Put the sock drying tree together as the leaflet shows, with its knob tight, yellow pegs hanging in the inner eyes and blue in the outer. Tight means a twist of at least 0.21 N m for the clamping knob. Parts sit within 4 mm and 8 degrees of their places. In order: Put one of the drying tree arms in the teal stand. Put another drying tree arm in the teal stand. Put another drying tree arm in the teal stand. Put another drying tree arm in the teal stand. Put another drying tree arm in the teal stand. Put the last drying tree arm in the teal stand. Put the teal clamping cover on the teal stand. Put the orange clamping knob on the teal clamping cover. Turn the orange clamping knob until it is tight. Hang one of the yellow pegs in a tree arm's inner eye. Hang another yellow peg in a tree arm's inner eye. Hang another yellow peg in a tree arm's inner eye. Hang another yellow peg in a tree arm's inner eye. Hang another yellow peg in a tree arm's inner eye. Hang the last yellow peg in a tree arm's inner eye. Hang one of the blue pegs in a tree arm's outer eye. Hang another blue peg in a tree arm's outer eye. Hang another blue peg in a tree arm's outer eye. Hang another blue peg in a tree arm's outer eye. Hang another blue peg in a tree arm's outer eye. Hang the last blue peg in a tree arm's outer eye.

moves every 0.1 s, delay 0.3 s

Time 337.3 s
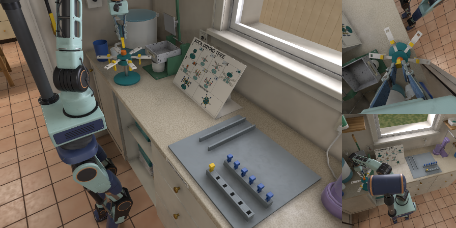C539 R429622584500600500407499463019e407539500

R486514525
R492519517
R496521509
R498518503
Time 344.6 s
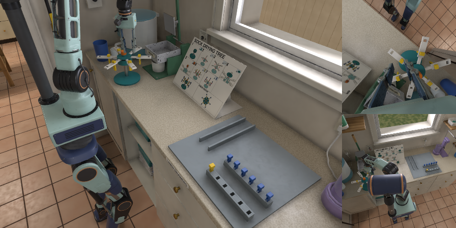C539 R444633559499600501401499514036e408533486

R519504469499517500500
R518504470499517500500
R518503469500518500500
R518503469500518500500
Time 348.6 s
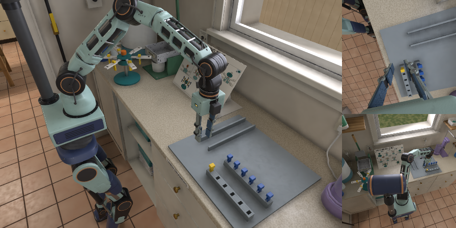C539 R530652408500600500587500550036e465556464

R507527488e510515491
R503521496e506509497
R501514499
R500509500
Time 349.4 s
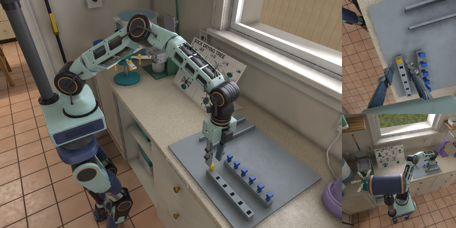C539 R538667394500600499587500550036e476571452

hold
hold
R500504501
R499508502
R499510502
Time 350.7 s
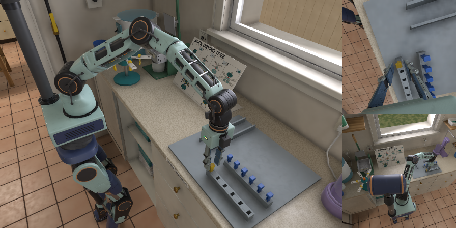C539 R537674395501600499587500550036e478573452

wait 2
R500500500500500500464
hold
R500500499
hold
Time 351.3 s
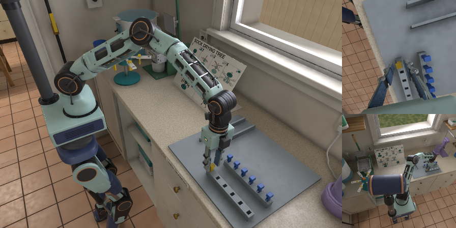C539 R537675395501600499587500550036e478573452

hold
hold
hold
hold
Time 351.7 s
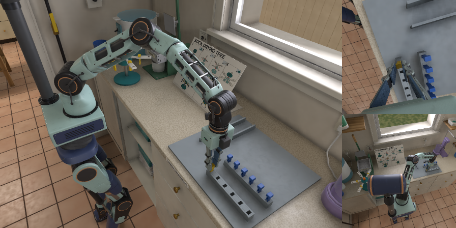C539 R537675395501600499587500550019e478573452

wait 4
R501495500
R500489500
R500484500
R500481500
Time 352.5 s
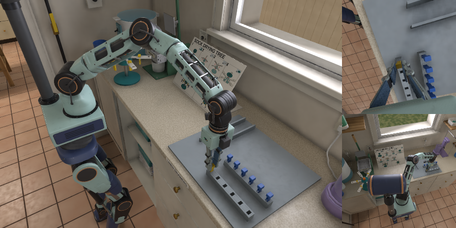C539 R537675395501600499587500550019e478573452

R500476500
R499472500
R500467500
R500463502
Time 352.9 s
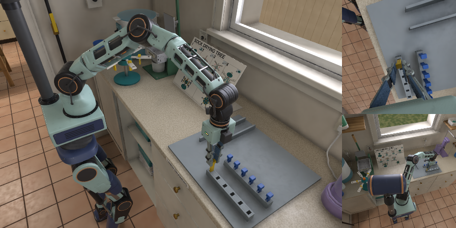C539 R537667395501600499587500550019e476571452

R498459506e491487505
R495458512e489485509
R491464524501498500500
R485472533500495501500
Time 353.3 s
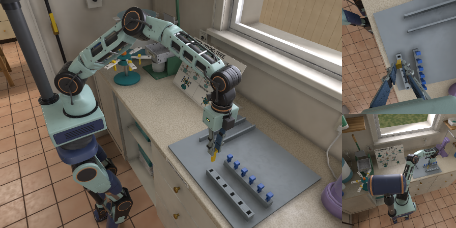C539 R537652395501600499587500550019e472565453

R481483540500492501500
R479493544500490501500
R478497544500489501500
R478497544500488501500
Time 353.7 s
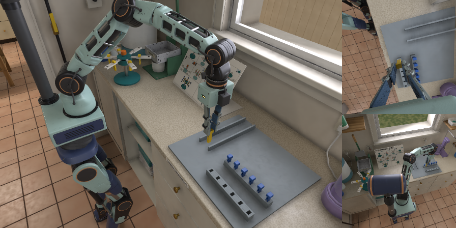C539 R532638407501600499584499554019e465556460

R478497545501486501500
R479497544501486501500e469483513
R479497544501486501500e469485511
R478498546500485501500
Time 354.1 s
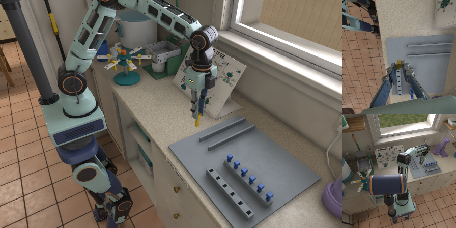C539 R523636427501600499573500568019e451545470

R478498545500484501500
R479498544501484501500
R479498544501484500500
R478498545500483500500
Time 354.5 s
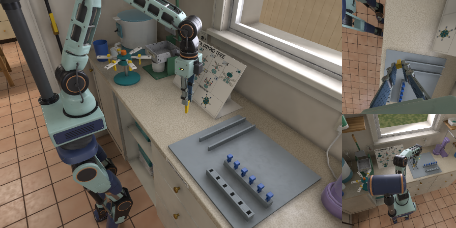C539 R514635447501600499556500583019e436538474

R479498545500483501500
R479498545501483501500
R480498544501483501500
R479497544501482501500
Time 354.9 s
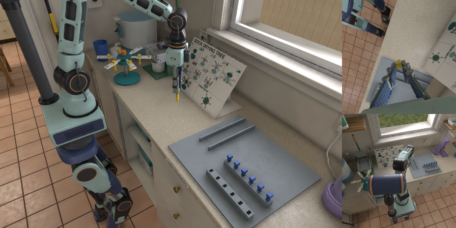C539 R504634467502600499533500595019e423533472

R479498544500482501500
R479498544500483500500
R479498544501483500500
R479498542501483501500
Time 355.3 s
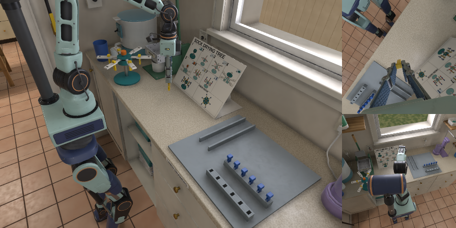C539 R496633486501600500507500600019e416531470

R479498544501482501500
R479498545500483500500
R478498546500483500500
R479498544501483500500
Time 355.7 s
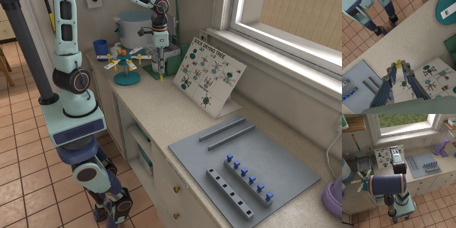C539 R487632506501600500480500598019e413531470

R480497545501483501500
R480497544501484501500
R479498545501485500500e498504519
R478498544501485500500e497505521
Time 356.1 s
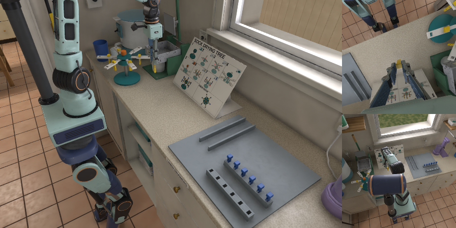C539 R478631526501600500455500589019e412531475

R478497545500485500500
R479498545500486500500
R479498544501487500500
R478497544501488500500
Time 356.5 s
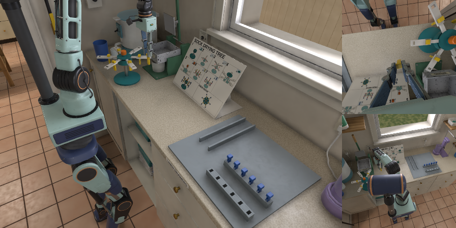C539 R468630546500600500435500576019e412533483

R478497544501488500500
R479498545501489500500
R479499546501492500500
R479499545500495501500
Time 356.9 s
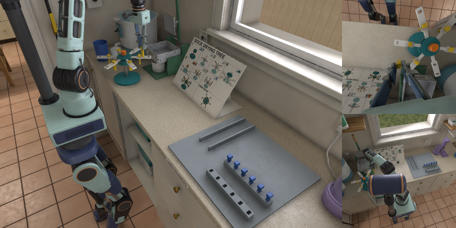C539 R459629566500600500422500562019e412537493

R480499542
R482499539501499500500
R483499535
R485500531
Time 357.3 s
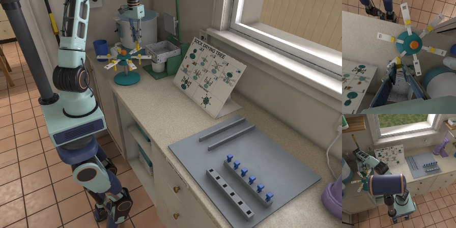C539 R450628586500600500415500553019e412544506

R488507524
R492513517
R497514509
R499511504
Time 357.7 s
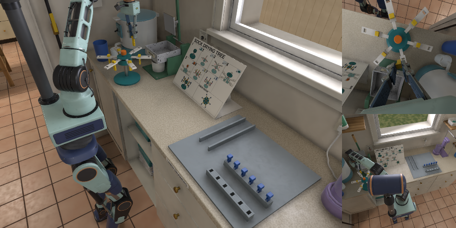C539 R443628601500600500415500553019e412552518

R500508500
R500504500
R500502500
R500502500
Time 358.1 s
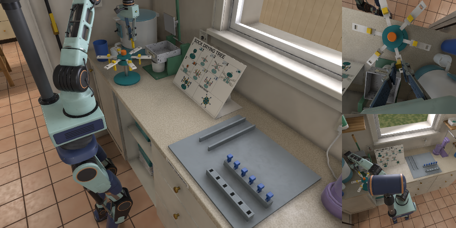C539 R441634604500600501415500553019e412556522

hold
hold
hold
R500503499
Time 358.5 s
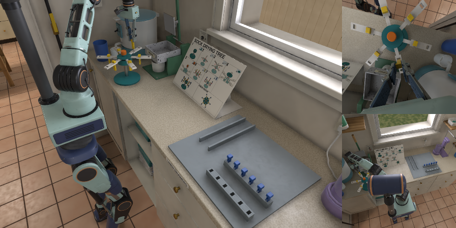C539 R441635604500600501415499553019e412556522

R500506499
R500506499
R500505500500501500500
R500503500
hold
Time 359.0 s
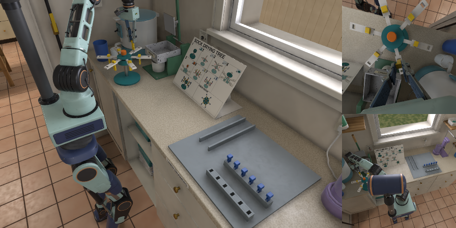C539 R442636604500600501415499553019e412556522

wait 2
R500502499
R500503499
R500503500
R500503500
